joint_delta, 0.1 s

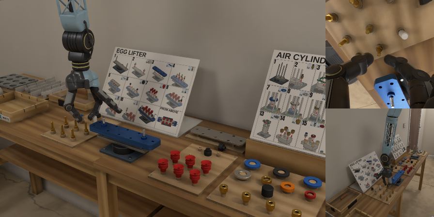R joints -20 76 -2 96 11 9 39, 634 195 863, 0 0 -100, 87 -50 0, 19, tips 0 -24 175, 30 123 158, 0 18 177, -30 121 161. Torso joints 867. Base. Camera -279 -722 1381, 79 50 -36, 53 -85 -1

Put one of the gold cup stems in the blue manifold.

R501506501497500497499499t500501500i500501499m500499500r500503497 B500500500
